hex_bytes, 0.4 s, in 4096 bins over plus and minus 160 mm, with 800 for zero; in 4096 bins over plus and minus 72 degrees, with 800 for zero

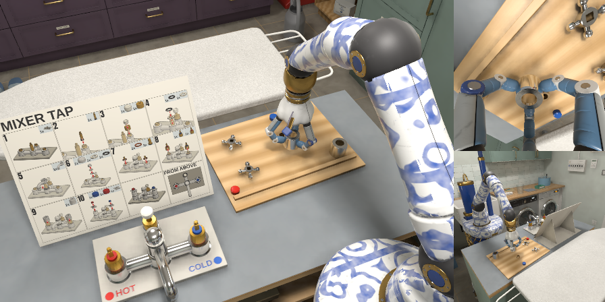R 150 799 775, 0 100 0, -65 0 76, 36, tips 0 -27 132, 23 13 132, -22 13 132. Base. Camera 853, -2 73 68, 100 3 0

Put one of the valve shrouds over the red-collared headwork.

A477FA72C800800800D8E800800800800800800800800800800800800
